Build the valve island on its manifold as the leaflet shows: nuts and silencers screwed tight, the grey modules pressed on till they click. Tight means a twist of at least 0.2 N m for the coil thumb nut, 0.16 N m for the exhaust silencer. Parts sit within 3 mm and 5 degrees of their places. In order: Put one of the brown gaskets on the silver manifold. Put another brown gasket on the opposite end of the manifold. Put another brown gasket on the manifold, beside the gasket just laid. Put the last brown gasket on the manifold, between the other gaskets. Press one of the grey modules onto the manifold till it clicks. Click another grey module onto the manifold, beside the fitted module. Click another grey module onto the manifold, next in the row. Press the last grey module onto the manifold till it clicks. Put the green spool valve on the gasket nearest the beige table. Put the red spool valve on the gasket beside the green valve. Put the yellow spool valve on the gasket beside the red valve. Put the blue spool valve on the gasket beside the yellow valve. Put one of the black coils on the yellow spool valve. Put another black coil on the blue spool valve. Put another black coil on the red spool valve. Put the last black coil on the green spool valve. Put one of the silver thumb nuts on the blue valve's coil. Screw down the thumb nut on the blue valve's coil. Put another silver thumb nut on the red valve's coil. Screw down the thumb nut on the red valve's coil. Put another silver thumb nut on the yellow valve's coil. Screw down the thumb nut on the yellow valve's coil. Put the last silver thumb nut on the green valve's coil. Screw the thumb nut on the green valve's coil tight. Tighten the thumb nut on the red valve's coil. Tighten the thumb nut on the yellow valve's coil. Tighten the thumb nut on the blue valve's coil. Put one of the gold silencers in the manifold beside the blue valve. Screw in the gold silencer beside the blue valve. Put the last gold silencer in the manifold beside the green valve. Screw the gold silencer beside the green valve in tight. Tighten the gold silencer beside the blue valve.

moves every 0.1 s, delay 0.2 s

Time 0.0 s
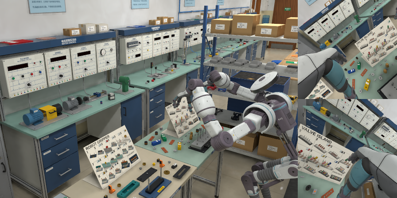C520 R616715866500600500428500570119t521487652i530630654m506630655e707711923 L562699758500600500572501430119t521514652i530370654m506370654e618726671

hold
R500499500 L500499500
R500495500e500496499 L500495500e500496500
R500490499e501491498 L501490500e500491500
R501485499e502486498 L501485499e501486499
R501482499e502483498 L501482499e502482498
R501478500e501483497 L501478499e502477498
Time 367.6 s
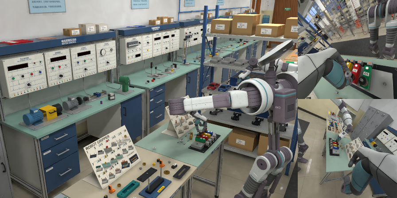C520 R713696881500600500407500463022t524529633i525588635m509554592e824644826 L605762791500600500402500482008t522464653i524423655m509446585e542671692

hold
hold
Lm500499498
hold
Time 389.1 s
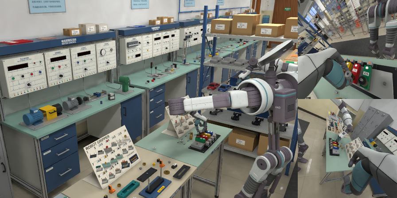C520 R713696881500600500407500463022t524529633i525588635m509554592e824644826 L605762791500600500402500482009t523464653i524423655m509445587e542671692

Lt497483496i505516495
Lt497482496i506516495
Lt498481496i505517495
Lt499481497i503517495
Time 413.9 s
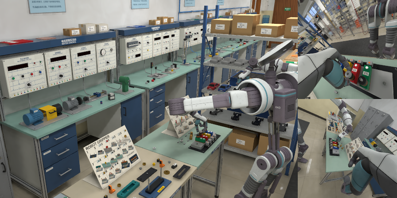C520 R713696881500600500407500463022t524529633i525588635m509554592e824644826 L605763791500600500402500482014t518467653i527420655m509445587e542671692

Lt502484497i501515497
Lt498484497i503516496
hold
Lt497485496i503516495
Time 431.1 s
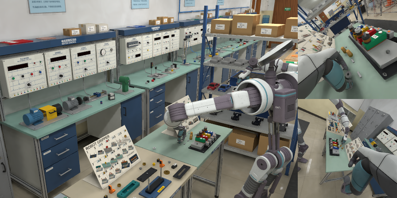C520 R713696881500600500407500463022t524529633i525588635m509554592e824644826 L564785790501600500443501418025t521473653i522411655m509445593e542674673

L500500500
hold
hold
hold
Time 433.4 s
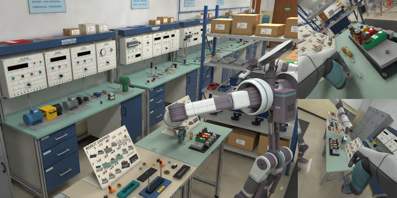C520 R713696881500600500407500463022t524529633i525588635m509554592e824644826 L564785790501600500443501418009t522464653i524424655m509446590e542675673

L500488500499503501500m500500496
L502476501500505500500t502482495m500500496
L510464504500508500500
L522458506500512500500m500500496e497485503
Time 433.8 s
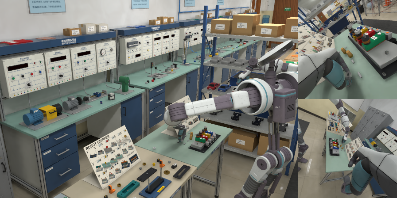C520 R713696881500600500407500463022t524529633i525588635m509554592e824644826 L564782790500600500441499419009t521464653i524425655m509446585e542674673

L536460510500515500500e497487512
L547467513499516499500m500499497e498492520
L554472514499517499500e499496527
L555474515499516499500e500496530
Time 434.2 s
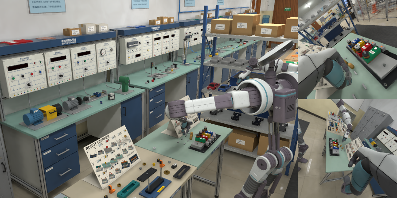C520 R713695881500600500407500463022t524529633i525588635m509554592e824644826 L575766792499600500428500431009t521464653i524425655m509446581e541668673

L553478513499515499500e502497531
L548483512500513500500e503499531
L542490510500511500500e503501528
L536499508499508499500e503504526
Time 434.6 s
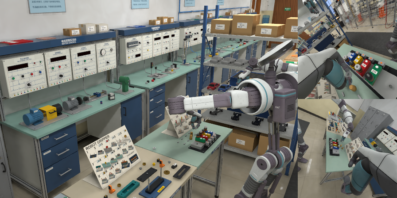C520 R713695881500600500407500463022t524529633i525588635m509554592e824644826 L597756798499600500414499449009t521464653i524425655m509445580e541667685

L526503507e503504519
L517505505500502499500
L509505501
Lt504482495m500499499
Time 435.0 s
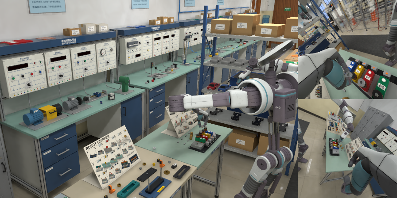C520 R713696882500600500407500463022t524529633i525588635m509554592e824644826 L611755801499600499409499458009t521464653i524425655m509445580e542668696

hold
hold
hold
hold
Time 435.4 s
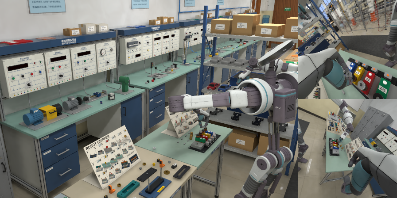C520 R713695881500600500407500463022t524529633i525588635m509554592e824644826 L612756801500600499409499458010t522464653i524425655m509444579e542668697

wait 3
L500501501
L501503502501500499500t501482495
L501504502
L500504501501500499500
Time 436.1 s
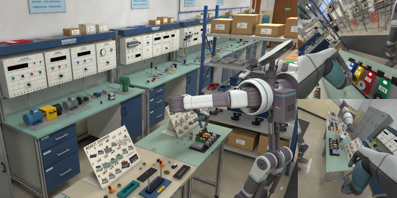C520 R713695881500600500407500463022t524529633i525588635m509554592e824644826 L612756802500600499409500458010t522464653i524425655m509444579e542668697

L500503501
L500503500
L500503500
L500503500
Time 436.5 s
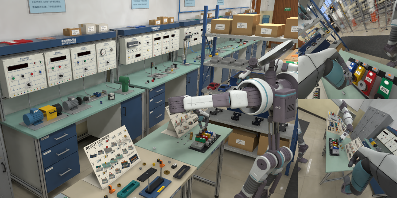C520 R713696881500600500407500463022t524529633i525588635m509554592e824644826 L612758802501600501409501458010t522464653i524425655m509444579e543670697

L500503500
L500503500
L500503500
L500503500
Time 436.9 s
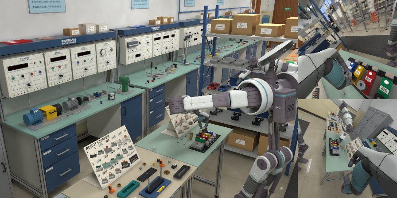C520 R713696881500600500407500463022t524529633i525588635m509554592e824644826 L612759802501600501409501458010t522464653i524425655m509444579e543671697

L500503500
L500503500
L500503501
L500500500
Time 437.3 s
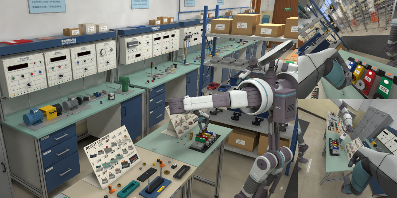C520 R713696881500600500407500463022t524529633i525588635m509554592e824644826 L612760802501600500409501458010t522464653i524425655m509444579e543671697

L500499500
L500500501
hold
hold
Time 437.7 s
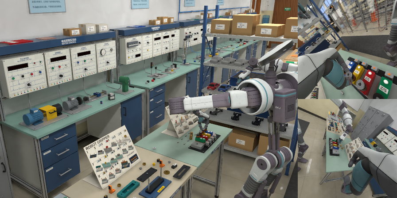C520 R713696881500600500407500463022t524529633i525588635m509554592e824644826 L612760802501600500409501458010t522464653i524425655m509444579e543671697

hold
Lt501487497i502513496
Lt501496499i501504499
L500500501t500501500i500499500
hold
Li500499500
Lt499500500
Lt500502500i500497500
Lt500506500i499492500m500502503
Lt500506500m500501505
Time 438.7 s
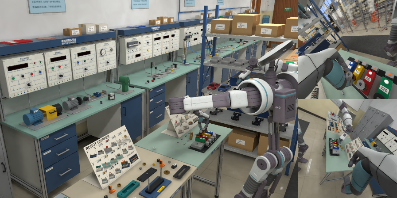C520 R713696881500600500407500463022t524529633i525588635m509554592e824644826 L612760802501600501409501458013t522467653i524423655m509444579e543671697

Lt500502500m500500507
Lt499499500m500500508
L500502499500500501500t500497500m500500507
L500503498m500500503
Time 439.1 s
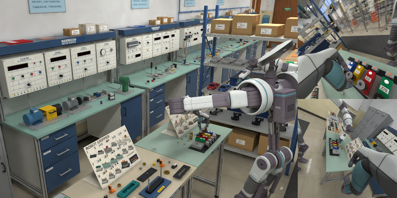C520 R713696881500600500407500463022t524529633i525588635m509554592e824644826 L612760802501600501409501458022t522472653i523415655m509445584e543671697

L500503499500500501500t500498500m499500503
hold
Lm500500502
Lm500500502
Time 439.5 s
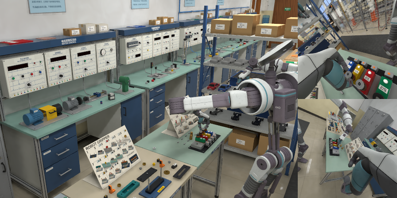C520 R713696881500600500407500463022t524529633i525588635m509554592e824644826 L612761802500600501409500458019t522469653i523415655m509445590e543671697

Lt500499500i500503500
Lt500495500i501507500
hold
Lt500496500i501507500
Lt499501500i500506500
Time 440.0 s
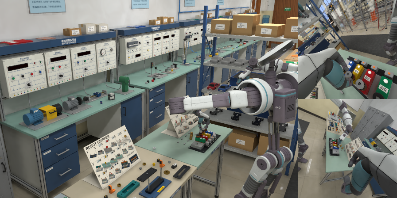C520 R713696881500600500407500463022t524529633i525588635m509554592e824644826 L612761802500600501409500458014t522466653i523419655m508445593e543671697

L500500500t500501500i500504500
Lt500495499i500505498m500500499
Lt501488498i501509497m500501496
Lt501485496i502512495
Li502512496m500500496
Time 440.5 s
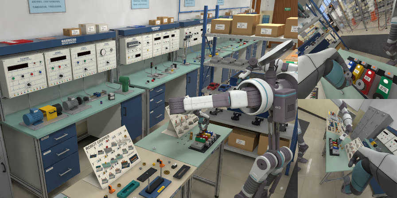C520 R713696881500600500407500463022t524529633i525588635m509554592e824644826 L612761802500600501409500458011t521466653i524424656m508445593e543671697

Lt501486496i502514496m500500496
Lt501487497m500500496
Lm500500496
hold
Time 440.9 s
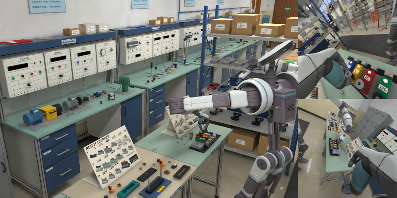C520 R713696881500600500407500463022t524529633i525588635m509554592e824644826 L612762802500600501409500458009t521463653i524423655m508446588e543671697

Lm500500496
hold
Lm500500496
hold
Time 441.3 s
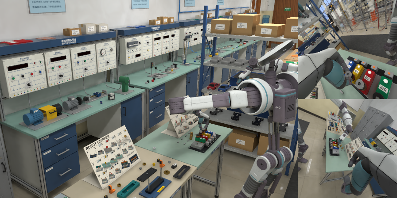C520 R713696881500600500407500463022t524529633i525588635m509554592e824644826 L612761802500600501409500458009t521464653i524424655m508445582e543671697

Lm500499498
hold
hold
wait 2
Lt501493498i501506498m500500502
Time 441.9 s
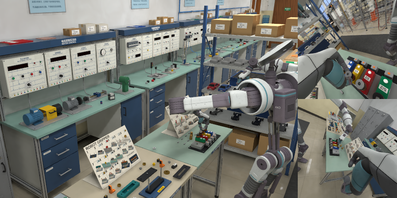C520 R713696881500600500407500463022t524529633i525588635m509554592e824644826 L612761802500600501409500458009t521464653i524424655m509445579e543671697

Lt500504500i500496500m500500503
Li500495500m500500503
Lt500504500m500500503
Lm500500503
hold
Lt500499500i500502500m500500502
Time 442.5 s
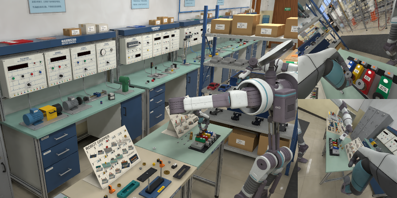C520 R713696881500600500407500463022t524529633i525588635m509554592e824644826 L612761802500600501409500458016t521468653i524419655m509445583e543671697

Lt501494499i501507499
Lt501486498i501514497m500500502
Lt502483497i502517496
Lt498484497i503516496
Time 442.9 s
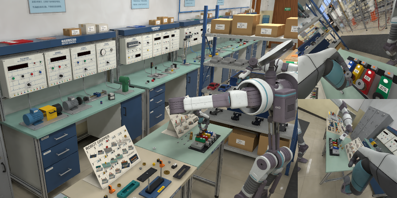C520 R713696881500600500407500463022t524529633i525588635m509554592e824644826 L612761802500600501409500458010t522465653i524423655m509445586e543671697

hold
Lt497484496i504516495
Lt497483496i504516495m500500501
Lt497482497i504517495
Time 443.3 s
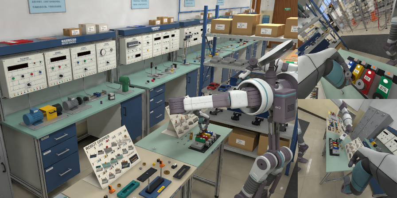C520 R713696881500600500407500463022t524529633i525588635m509554592e824644826 L612761802500600501409500458009t519463653i525424655m509445587e543671697

Lt499482497i504518495
Lt500481497i502518495
Lt502481497i500518495
Li498518494
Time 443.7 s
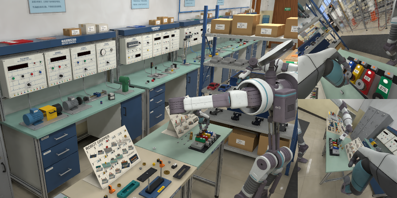C520 R713696881500600500407500463022t524529633i525588635m509554592e824644826 L612761802500600501409500458004t511460653i533427656m509445587e543671697

Lt497498500i503503499
Lt495502500i504500499
Lt496503500i503499500
Lt500505500i499496500
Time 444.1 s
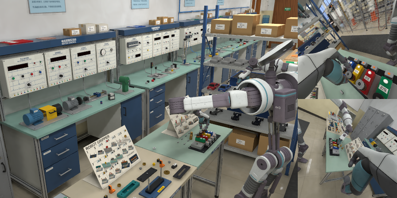C520 R713696881500600500407500463022t524529633i525588635m509554592e824644826 L612761802500600501409500458000t506456653i539429655m509445587e543671697

Lt508508500i492493500
Lt515509500i487492500
Lt515507500i486494500
Lt510500499i491501499
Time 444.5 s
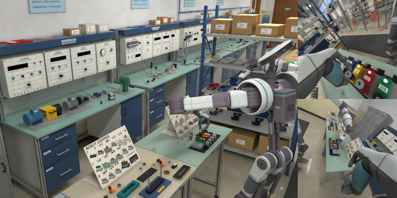C520 R713696881500600500407500463022t524529633i525588635m509554592e824644826 L612761802500600501409500458008t509463653i535424655m509445587e543671697

Lt505491498i497509498
Lt503484497i501516497
Lt499484497i502516496
hold
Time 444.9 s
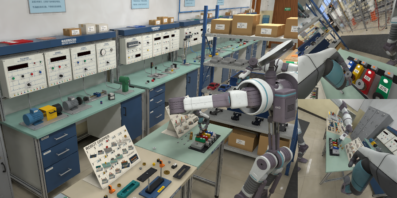C520 R713696881500600500407500463022t524529633i525588635m509554592e824644826 L612761802500600501409500458010t521464653i524423655m509445587e543671697

Lt498484496i504516495
Lt498483496
Lt498483496i505517495
Lt499482497i504517495
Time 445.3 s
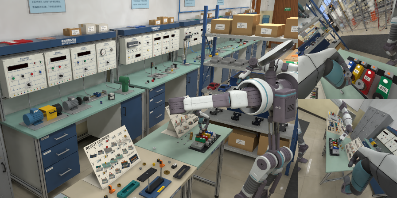C520 R713696881500600500407500463022t524529633i525588635m509554592e824644826 L612761802500600501409500458008t518463653i526424655m509445587e543671697

Lt499481497i503518495
Lt501481498i501518495
Li499518495
Lt497497500i503504499
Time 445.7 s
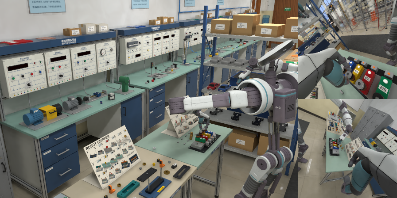C520 R713695881500600500407500463022t524529633i525588635m509554592e824644826 L612761802500600501409500458003t510459653i534427656m509445587e543671697

Lt496500499i504501499
Lt495502499i504499499
Lt498504500i501497500
Lt505508500i495494500
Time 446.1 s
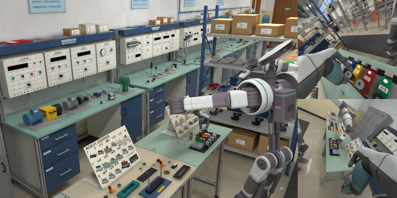C520 R713696881500600500407500463022t524529633i525588635m509554592e824644826 L612761802500600501409500458000t505457653i540429655m509445587e543671697

Lt512509500i488492500
Lt516508500i486493500
Lt512503500i489498500
Lt507494499i495506499
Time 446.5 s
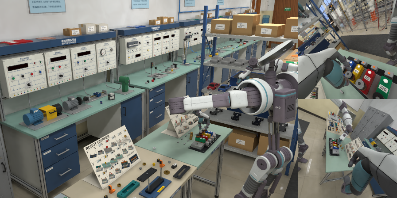C520 R713695881500600500407500463022t524529633i525588635m509554592e824644826 L612761802500600501409500458013t515466653i530421655m509445587e543671697

Lt503486498i499514497
Lt502483497i501516496
Lt499484497i503516496
Lt498484496
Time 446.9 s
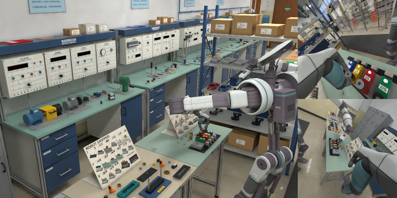C520 R713696881500600500407500463022t524529633i525588635m509554592e824644826 L612761802500600501409500458009t521464653i524424655m509445587e543671697

Lt498484496i504516495
Lt498483496i504517495
Lt499482496i505517494
Lt499481497i504518495
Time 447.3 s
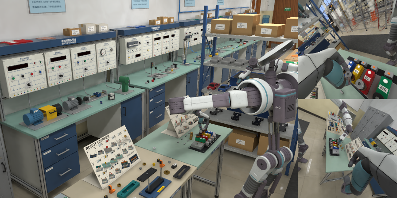C520 R713696881500600500407500463022t524529633i525588635m509554592e824644826 L612761802500600501409500458008t516463653i527425655m509445587e543671697

Lt501481497i502518495
Lt503482498i500518495
Lt504483498
Lt496499500i502502499
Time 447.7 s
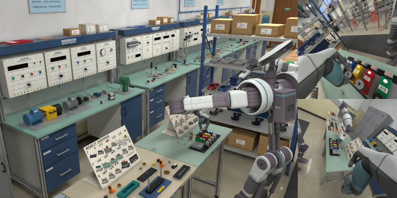C520 R713695881500600500407500463022t524529633i525588635m509554592e824644826 L612761802500600501409500458001t509458653i536429656m509445587e543671697

Lt495502500i503498500
Lt496504500i502497500
Lt502507500i498495500
Lt510509500i491492500
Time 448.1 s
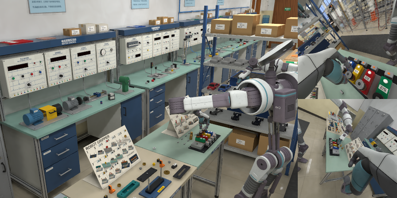C520 R713696881500600500407500463022t524529633i525588635m509554592e824644826 L612761802500600501409500458000t504457653i540429655m509445587e543671697

Lt515509500i486492500
Lt514505500i487495500
Lt509498499i493503499
Lt505489498i498511498
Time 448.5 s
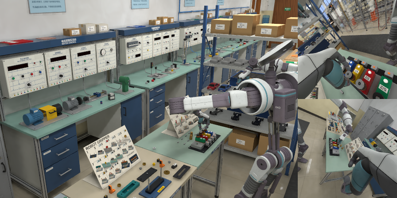C520 R713696881500600500407500463022t524529633i525588635m509554592e824644826 L612761802500600501409500458013t515466653i529421655m509445587e543671697

Lt503484496i501516496
Lt499484497i502516496
hold
Lt498484496i504516495
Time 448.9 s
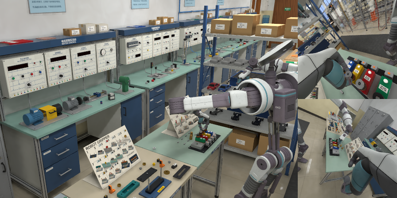C520 R713696881500600500407500463022t524529633i525588635m509554592e824644826 L612761802500600501409500458009t521464653i524424655m509445587e543671697

Lt498483496i504516495
Lt498482496i504517495
Lt499482497i503517495
Lt501481497i503518495
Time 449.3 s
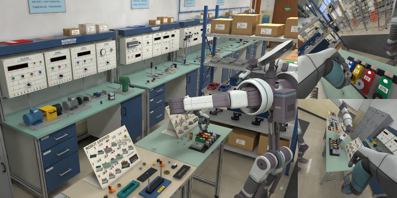C520 R713696881500600500407500463022t524529633i525588635m509554592e824644826 L612761802500600501409500458007t515463653i528425655m509445587e543671697

Lt502481497
Li499518495
Lt497497500i503503499
Lt495500500i504501499
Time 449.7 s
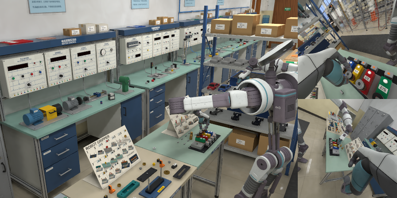C520 R713695881500600500407500463022t524529633i525588635m509554592e824644826 L612761801500600500409500458000t508457653i537429656m509445587e543671697

Lt495502500i504499499
L500501500t499504500i500496500
Lt507508500i494493500
Lt513509500i487491500
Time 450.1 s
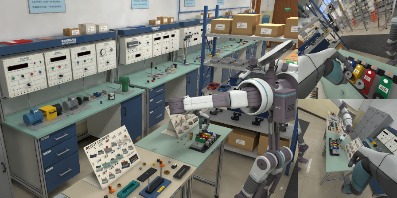C520 R713696881500600500407500463022t524529633i525588635m509554592e824644826 L612761802500600501409500458001t503458653i541429655m509445587e543671697

Lt515508500i485493500
Lt511502500i490499500
Lt506493499i496508499
Lt503485497i500516497
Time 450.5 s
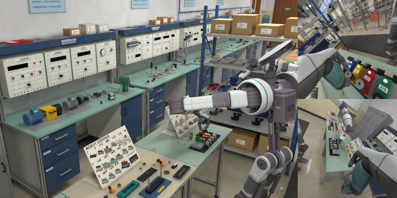C520 R713696881500600500407500463022t524529633i525588635m509554592e824644826 L612762802500600501409500458015t519467653i525420655m509445587e543671697

Lt503483496i502516496
Lt499484496i503516495
Lt498484496i504516495
Lt497483496i504516495
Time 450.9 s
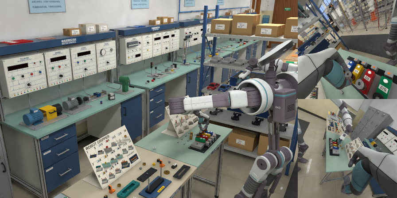C520 R713696881500600500407500463022t524529633i525588635m509554592e824644826 L612762802500600501409500458009t521464653i524424655m509445587e543671697

Lt498482496i504516495
Lt499482497i504517495
Lt500481497i504518495
Lt501481497i502518495
